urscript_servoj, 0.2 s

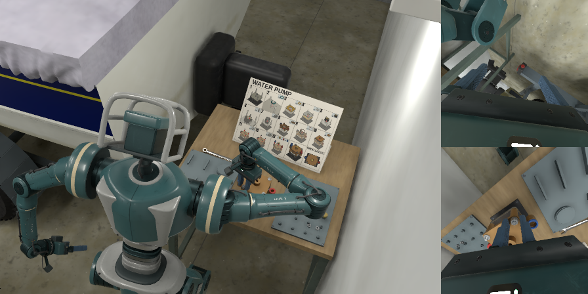R joints 75 69 -78 131 -96 92 -91, 339 -256 926, 0 0 -100, 47 88 0, 23. L joints 5 57 -119 63 -104 -66 -159, 82 390 557, 61 -46 -64, 18 87 -46, 110. Torso joints 381. Base. Camera -761 -391 2283, 67 15 -72, 27 -96 6
servoj([1.3100, 1.1986, -1.3661, 2.2845, -1.6702, 1.6008, -1.5819]) # right
rq_move(202) # right
servoj([0.0918, 0.9985, -2.0837, 1.1055, -1.8072, -1.1528, -2.7773]) # left
rq_move(0) # left
set_torso([0.381])
set_base([0.000, 0.000, 0.0000])

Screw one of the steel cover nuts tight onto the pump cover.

servoj([1.3367, 1.2014, -1.3978, 2.2837, -1.6658, 1.5877, -2.0796]) # right
servoj([0.0901, 0.9930, -2.0834, 1.0965, -1.8066, -1.1539, -2.7734]) # left
set_torso([0.383])
